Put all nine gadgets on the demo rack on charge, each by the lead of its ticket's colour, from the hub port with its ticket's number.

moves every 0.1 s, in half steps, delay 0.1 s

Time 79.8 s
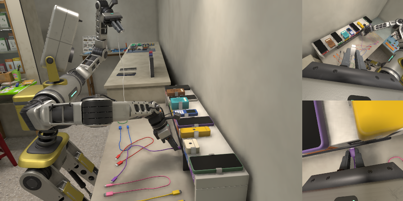C521 R519640456547588503505500400015e456567399 L457522569552565444426501433015e413556609

hold
R513500500
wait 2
R508500499
R506498500
R504498499
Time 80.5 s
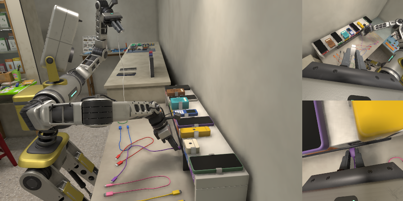C521 R519640456547588503505500400015e456567399 L457522569552565444426501433015e413556609

R502500499
hold
hold
R500498500500500500515
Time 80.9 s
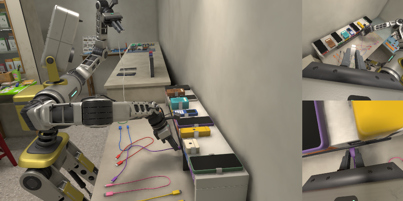C521 R519641456548588503505500400015e455567398 L457522569552565444426501433015e413556609

hold
R500500500
hold
hold
R500500500
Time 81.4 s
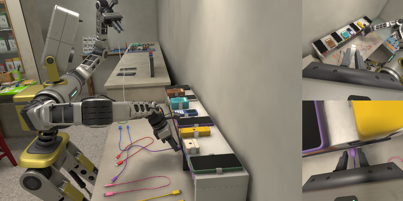C521 R519640456548588503505500400030e455567398 L457522569552565444426501433015e413556609

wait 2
R496490499
R489480499499500498500
R477462499
R464450499500494500500e478466480
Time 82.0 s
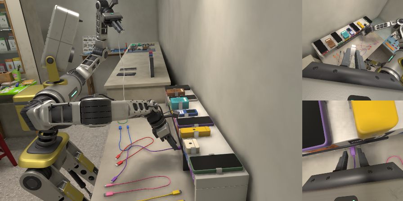C521 R515635456549587503506500400030e454564397 L457522569552565444426501433015e413556609

R456450502500482500500
R452458501500470500500
R456468502501464502500
R465478501499462503500
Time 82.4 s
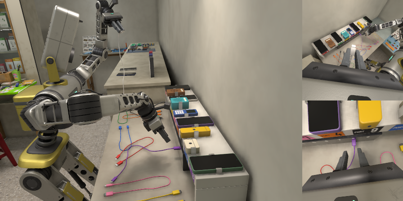C521 R507627457547587512524500403030e447560389 L457522569552565444426501433015e413556609

R472484503498462501500
R474486504500462500500
R476490504501462502500e482500477
R477492501499462503500
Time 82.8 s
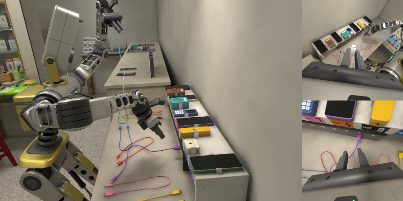C521 R501624457542588524550500413030e443560383 L457522569552565444426501433015e413556609

R478494503498462501500
R476496504500462500500
R476496504500462500500
R477498501500462500500
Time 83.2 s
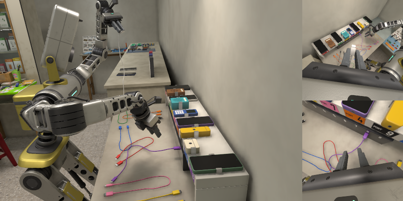C521 R495623458532588535575499433030e440562379 L457522569552565444426501433015e413556609

R477500499500462500500
R477500499500462500500
R477500501500462500500
R477498501500462500500
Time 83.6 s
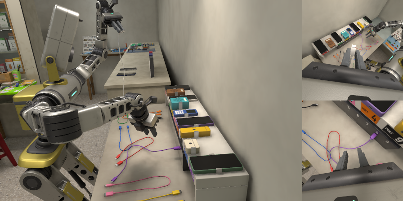C521 R491622458523588542589499454030e438565376 L457522569552565444426501433015e413556609

R477500501498462501500
R477500501498462501500e499504498
R479500501500462500500
R478500499500462500500
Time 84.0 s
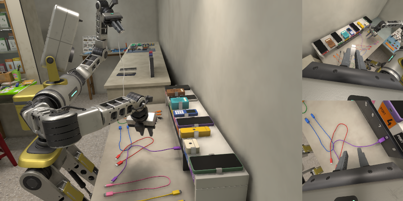C521 R486622458508588546599499483030e437567376 L457522569552565444426501433015e413556609

R478502497500462500500
R478502497500462500500
R478500499500462500500
R478500499500462500500e509500508
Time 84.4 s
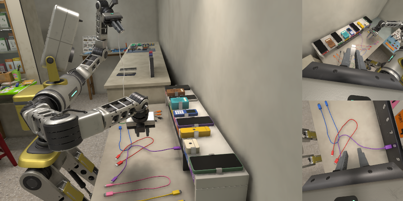C521 R481622458497588547600499508030e438569376 L457522569552565444426501433015e413556609

R480500498500464500500
R482500497498464501500
R483502499498462501500
R483502499500462500500
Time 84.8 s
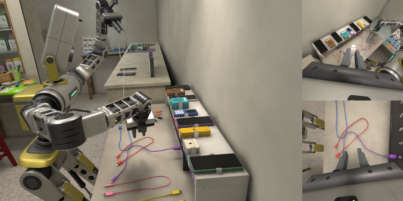C521 R477623458482588543592500538030e441570378 L457522569552565444426501433015e413556609

R482500497500462500500
R482500497500462500500
R482502497500462500500
R482502497500462500500e513496515
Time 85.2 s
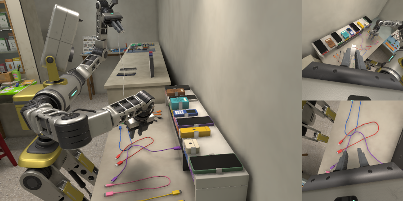C521 R473623457471588537578499563030e443571380 L457522569552565444426501433015e413556609

R482500497500462500500
R484500497500464500500
R484500495498464501500
R484498495498462501500
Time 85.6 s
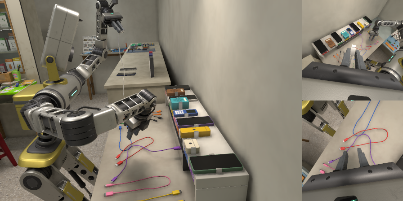C521 R470623457463588529561500579030e446571384 L457522569552565444426501433015e413556610

R484498495500462500500
R484500495500462500500
R484502495500462500500e512494517
R484502497500462500500
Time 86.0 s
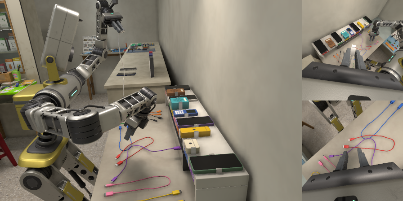C521 R466623455456588515533500595030e449571387 L457522569552565444426501433015e413556610

R485500494500464500500
R485502494500464500500
R485506494500462500500
R485510494498462501500
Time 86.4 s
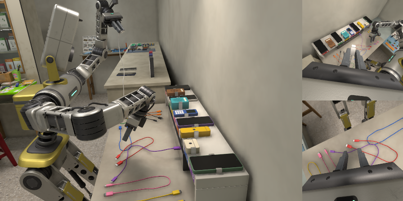C521 R463624454454589503505500600030e451571390 L457522569552565444426501433015e413556610

R487514492499462503500e510502518
R487520494501462502500
R487522494500462500500
R488524496500462500500
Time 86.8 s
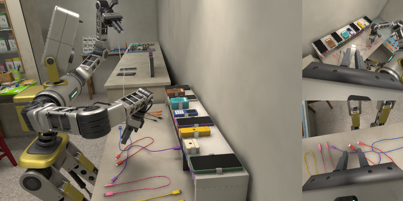C521 R460628453454588489477500597030e454572394 L457522569552565444426501433015e413556609

R487528494499462503500
R489530493499464503500e509508516
R489530493500464500500
R488532496500462500500
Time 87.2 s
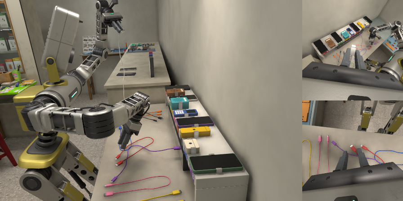C521 R458633452457588478455500589030e456574397 L457522569552565444426501433015e414556609

R488534496499462503500
R490534495498464501500
R492532494498466501500
R492528496498470501500
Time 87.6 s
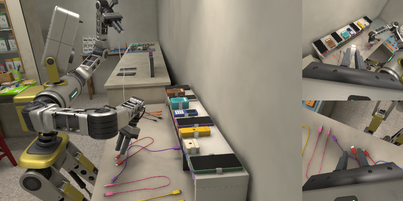C521 R456640451464587466432500574030e458578401 L457522569552565444426501433015e414556609

R495518497500480500500
R497510499500488500500e502498506
R499506498 Le495500504
hold
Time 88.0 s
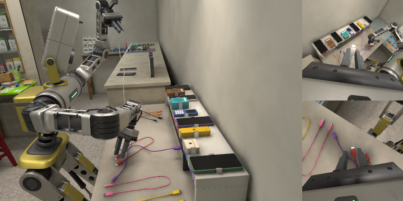C521 R455643450467587462425500566030e459578402 L457522569552565444426501433015e414556609

hold
hold
hold
hold
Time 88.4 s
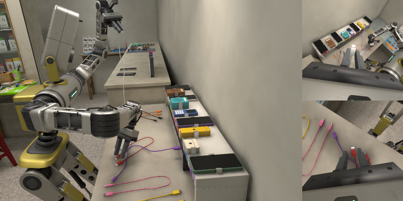C521 R455643450467587462425501566030e459578403 L457522569552565444426501433015e413556609

R500504500500500500496
R500510500
R500518500
R498522501501500502506
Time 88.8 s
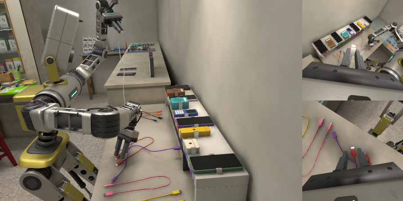C521 R455646450467587462425500566026e459579403 L457522569552565444426501433015e413556609

R500526500
R500526500500502500500
R500520500
R500512500
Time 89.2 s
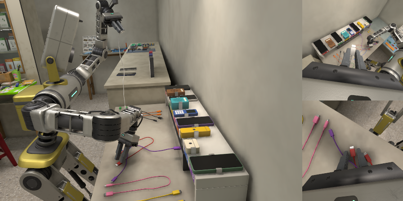C521 R455650450466586463425500567026e459582403 L457522569552565444426501433015e413556609

hold
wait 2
R500500500500500500474
hold
hold
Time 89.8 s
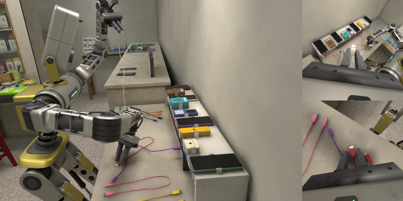C521 R455651450467587463425500567016e459582403 L457522569552565444426501433015e413556609

hold
hold
hold
hold
hold
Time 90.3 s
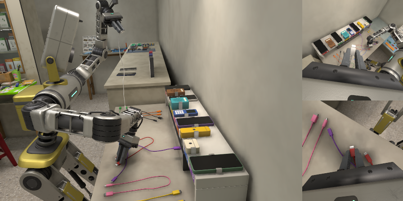C521 R455651450467587463425500567015e459582403 L457522569552565444426501433015e413556609

R499490503
R501478508500502500500
R499456517502506499500
R499438528500508500500
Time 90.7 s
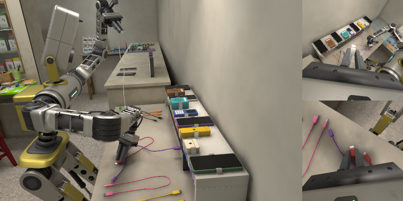C521 R455646452466587464427500568015e459580404 L457522569552565444426501433015e413556609

R497424537500512500500
R496418546500516500500e505446528
R496418550501524502500e503434533
R497422556501530502500
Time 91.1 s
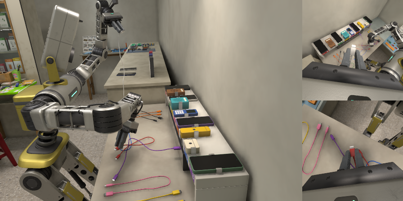C521 R454632460463587467433500574015e460570409 L457522569552565444426501433015e413556609

R500430557500534500500
R501438554500536500500
R505444553500538500500e499470523
R506450551500540500500
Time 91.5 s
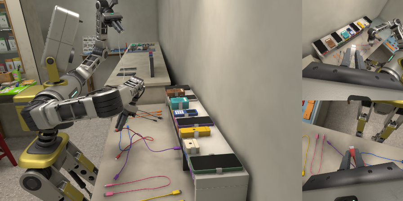C521 R454617472456587478454500589015e461563415 L457522569552565444426501433015e413556609

R509456546500538500500
R512460542501538502500
R512466542501538502500e496482514
R512472542500538500500
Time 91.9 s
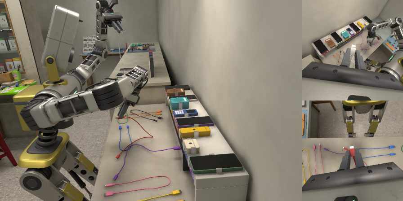C521 R457608481450586491482499598015e460559418 L457522569552565444426501433015e413556609

R513476538500538500500
R514480535500538500500
R513488534500538500500
R513494534500540500500
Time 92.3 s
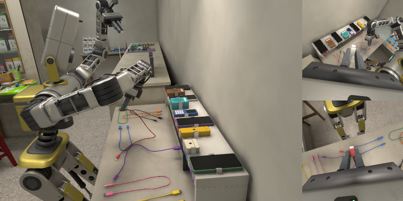C521 R460603490450586507513500599015e460557420 L457522569552565444426501433015e413556609

R515498531500540500500
R516498528502538499500
R516500528502538499500
R516500528500538500500
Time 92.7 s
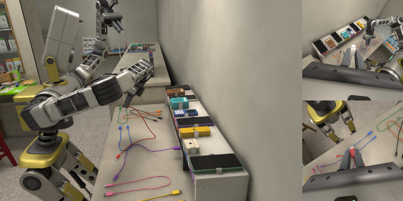C521 R463602496453586519538500593015e460557419 L457522569552565444426501433015e413556609

R515502527500538500500
R515502527500538500500e496488493
R516504524500538500500
R518504523500538500500
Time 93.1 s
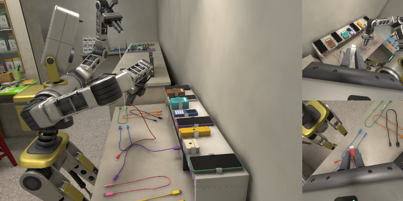C521 R467603502462586533565500576015e459555418 L457522569552565444426501433015e413556609

R520504521500538500500
R519502519500538500500 L500500500
R520502521500538500500e492482496
R522504520500538500500
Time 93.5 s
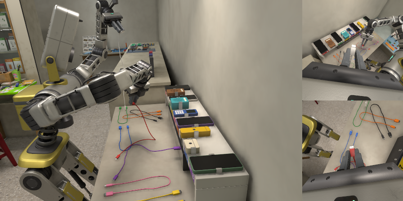C521 R471604507472586542584500555015e458553417 L457522569552565444426501433015e413556609

R522504520500538500500
R522506520500538500500
R521506518499538498500e489478504
R522506516499538498500
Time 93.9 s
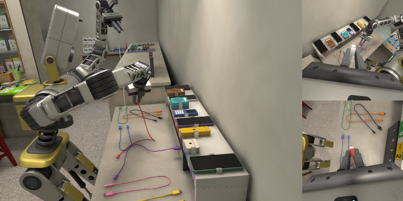C521 R475605510483586547595501533015e457550418 L457522569552565444426501433015e413556609

R523506513500540500500
R523506513500540500500e489472510
R522506514500538500500
R521506512500538500500
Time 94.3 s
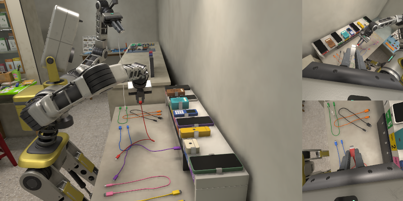C521 R481606514499587550600500501015e454544421 L457522569552565444426501433015e413556609

R523508511500538500500e482468523
R523508513500538500500
R522508514500538500500
R523510511500538500500
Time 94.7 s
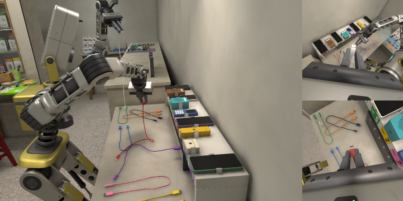C521 R485608517513587548596501473015e451538427 L457522569552565444426501433015e413556609

R522514509500538500500
R525516511499538498500e475470553
R525520511499538498500
R522522509500540500500
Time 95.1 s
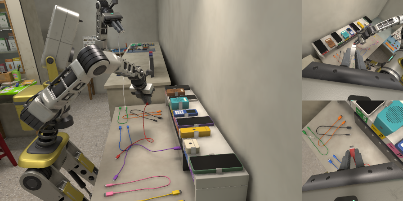C521 R490611519526587542585500447015e447532437 L457522569552565444426501433015e413556609

R522524509500540500500e487494551
R524526509500538500500e496506544
R523530507500538500500e501514542
R523530507500538500500e503518539
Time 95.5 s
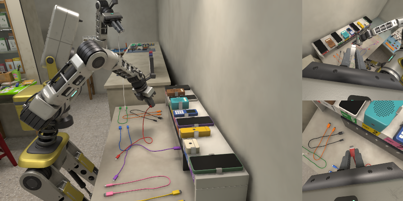C521 R495616520536587535569500428015e445533447 L457522569552565444426501433015e413556609

R525532504500538500500e506522538
R526536502500540500500e511528534
R526538502502540499500e515534531
R526540502502538499500e518542528
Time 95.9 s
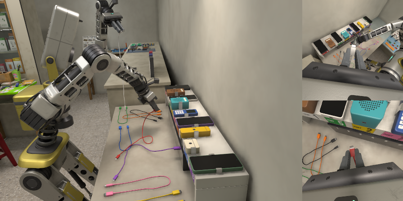C521 R500623521544587523545500411015e448539455 L457522569552565444426501433015e413556609

R529542499500538500500e523550524
R531544498500538500500e527560523
R534546499500534500500e527566518
R529548499500530500500e526570515
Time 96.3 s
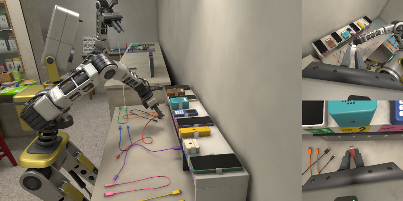C521 R507633521549587510519501402015e453552459 L457522569552565444426501433015e413556609

R523538499500522500500
R513524500500512500500e511536507
R506510500
R502504499500502500500
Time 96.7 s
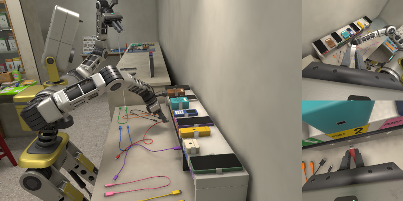C521 R511640521549587503506500400015e456560460 L457522569552565444426501433015e413556609

hold
hold
hold
R503500501
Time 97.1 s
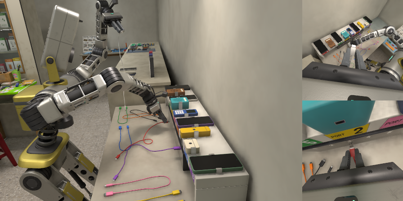C521 R511640521549587503505500400015e456560461 L457522569552565444426501433015e413556609

R505500503e506512498
R507500502499502503500
R508500499e507516496
R507498502
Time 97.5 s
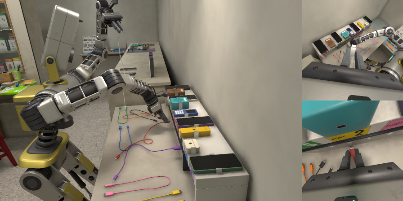C521 R512640521548588502504500400015e457563460 L457522569552565444426501433015e413556609

R506500500e506512494
R504500501
R504500501e504514494
R504500501
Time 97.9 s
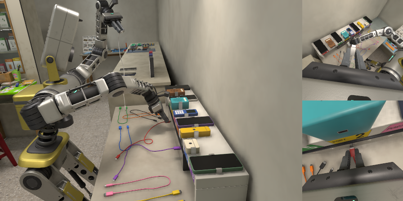C521 R513640521548587502504500400015e458565459 L457522569552565444426501433015e413556609

Re504514494
R504500501
R506500500e504512494
R506500500
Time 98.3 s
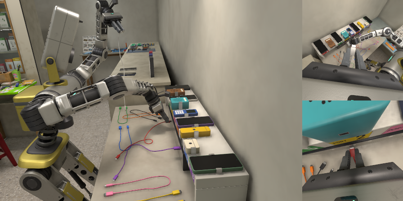C521 R514640521548588502504500400015e459568458 L457522569552565444426501433015e413556609

R506500500e504512494
R508500499
R511500501e504514494
R511500501
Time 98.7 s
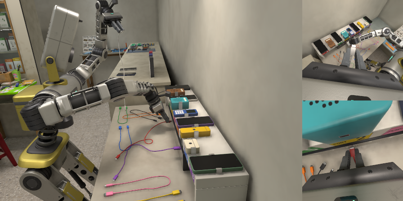C521 R514640521548588502504500400015e460570458 L457522569552565444426501433015e413556609

R513500500
R513500500
R513500500
R515500501
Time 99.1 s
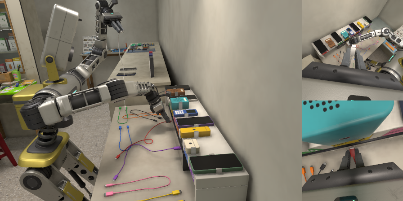C521 R515640521547588502504500400015e460571457 L457522569552565444426501433015e413556610

R517500501
R519500500
R519500500
R517500501
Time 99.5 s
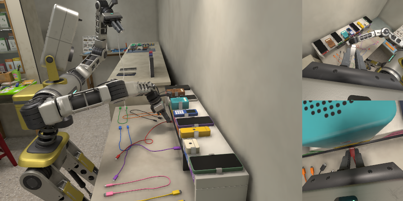C521 R516640521547588502504500400015e460572458 L457522569552565444426501433015e413556610

R515500501
hold
hold
R513500500
R508498499
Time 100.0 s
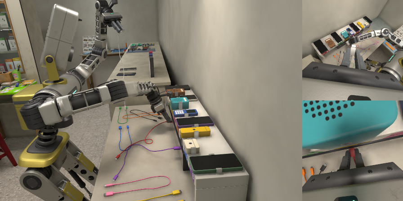C521 R516640521547588502504500400015e460572458 L457522569552565444426501433015e413556610

R504500499
R502500499
hold
hold
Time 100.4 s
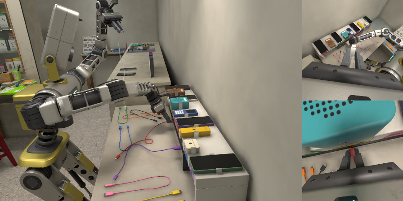C521 R516640521548588502504500400015e460571457 L457522569552565444426501433015e413556610

R502500499499500498515
hold
hold
hold
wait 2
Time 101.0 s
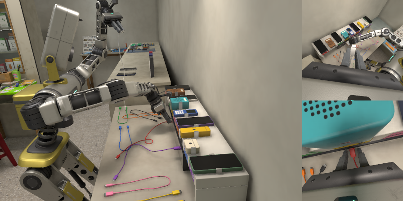C521 R516640521549587502504500400030e460571458 L457522569552565444426501433015e413556610

R494490500 Le506504494
R487478500
R475462500503498501500
R460450499503494501500
